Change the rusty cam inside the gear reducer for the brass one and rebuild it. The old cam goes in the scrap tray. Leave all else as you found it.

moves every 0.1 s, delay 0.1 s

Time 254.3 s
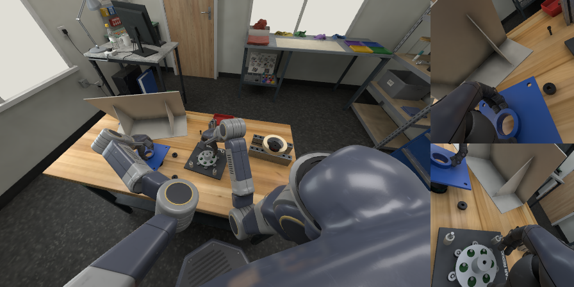C549 R496632357500600500441500581054t515512625i523581625m506582626r490541561l478540556e524631281 L425637353500600500499500400045t515485624i524426625m506425625r490457556l478458551e479587277 E470550

R555488517500490500500r500500504 L557492501500502500500e530498481
R556488517500490500500 L557492501500502500500e528496481
R555489517500490500500l500500501 L557492501500503499500e525496480
R552490516500491500500 L555491500e521496482
R544490513500491499500e527487530 L551492500500502500500e518496483
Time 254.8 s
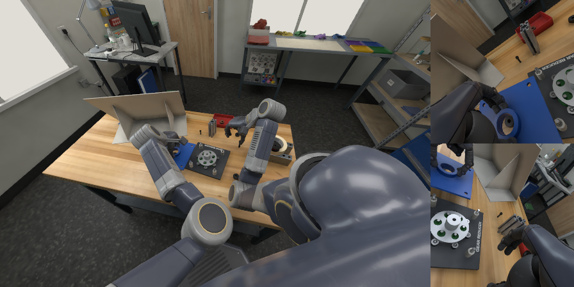C549 R525625367499600500427500568054t515512625i523581625m506582626r490540566l479539559e525625300 L456633354500600500494500400045t515485624i524426625m506425625r490457556l478458551e496587266 E470550

R536491510501492499500e545494518 L548493500500503500500e515496486
R530494508500492500500e551496509 L545494499e512496488
R526495506500491500500e546494506 L543495500500502500500e510496489
R517496503500493500500e530494504 L535500500500503500500e506499492
R507498501e512497502 L525508499e503503495
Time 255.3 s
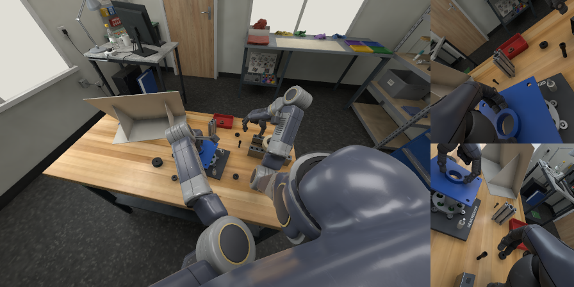C549 R544621373500600500416500555054t515512625i523581625m506582626r490540566l478539560e546620310 L482631355500600500490500401045t515485624i524426625m506425625r490457556l478458551e504585257 E470550

L512511499500501500500e500504497
L504508499e499503499
L501503499e498502502
L500500498e499501501
R500499498 Le500499501
